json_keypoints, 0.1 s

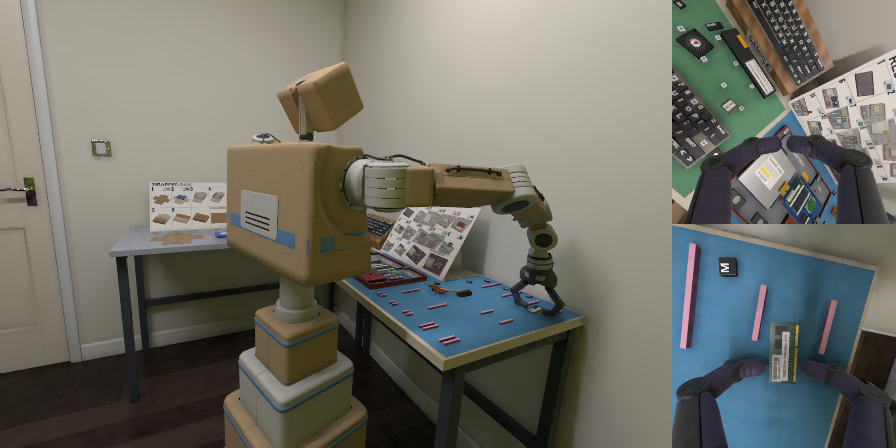R 541 -444 -1, 17 -2 -99, -11 -99 0, 37, tips 0 -28 130, 0 26 130. L 493 312 209, 62 -17 -77, 51 -66 55, 4, tips 0 11 130, 0 -10 131. Base. Camera -462 -686 400, 65 74 -19, 75 -65 4
{"right": {"points": [520.7, -442.2, 117.7, 544.3, -415.7, -0.5, 537.8, -472.7, -0.6], "thumb": [0.0, -27.5, 129.9], "index": [0.0, 26.4, 130.3]}, "left": {"points": [419.2, 332.8, 301.3, 499.3, 304.5, 215.8, 487.0, 320.4, 202.4], "thumb": [0.0, 10.8, 130.0], "index": [0.0, -9.9, 130.9]}, "base": [0.0, 0.0, 0.000]}

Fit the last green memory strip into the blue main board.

{"right": {"points": [520.6, -442.1, 117.6, 543.9, -419.1, -0.5, 538.3, -469.2, -0.6], "thumb": [0.0, -21.5, 129.9], "index": [0.0, 21.5, 130.3]}, "left": {"points": [419.2, 333.0, 301.3, 499.4, 304.6, 215.8, 487.0, 320.6, 202.3], "thumb": [0.0, 10.9, 129.9], "index": [0.0, -10.6, 130.6]}, "base": [0.0, -0.1, 0.000]}
